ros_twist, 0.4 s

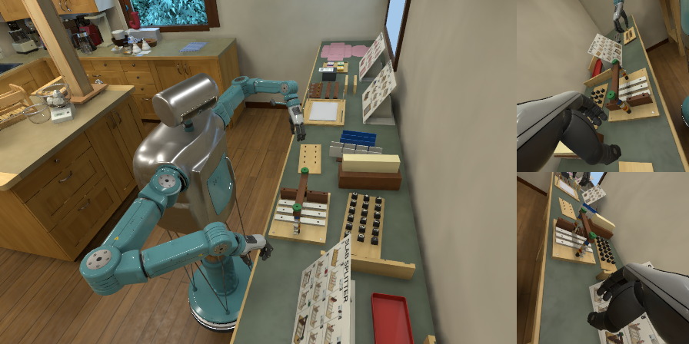R 358 -309 1074, 0 0 -100, 71 70 0, 33, tips 15 23 124, 22 70 125, 4 71 125. L 384 357 1119, 0 0 -100, -58 82 0, 49, tips 16 -14 124, 21 -79 125, 4 -79 125. Base. Camera 582 -832 1893, -25 73 -63, 96 25 -9

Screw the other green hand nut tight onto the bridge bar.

right_twist: {linear: {x: 0.000, y: 0.000, z: 0.000}, angular: {x: 0.00, y: 0.00, z: 0.00}}
right_gripper: {position: 0.033}
right_thumb: {thumb_x: 0.000, thumb_y: 0.000, thumb_z: 0.000}
right_index: {index_x: 0.000, index_y: 0.000, index_z: 0.000}
right_middle: {middle_x: 0.000, middle_y: 0.000, middle_z: 0.000}
left_twist: {linear: {x: -0.023, y: 0.050, z: 0.007}, angular: {x: 0.00, y: 0.00, z: 0.39}}
left_gripper: {position: 0.049}
left_thumb: {thumb_x: 0.000, thumb_y: 0.000, thumb_z: 0.000}
left_index: {index_x: 0.000, index_y: 0.000, index_z: 0.000}
left_middle: {middle_x: 0.000, middle_y: 0.000, middle_z: 0.000}
cmd_vel: {linear: {x: 0.000, y: 0.000}, angular: {z: 0.000}}
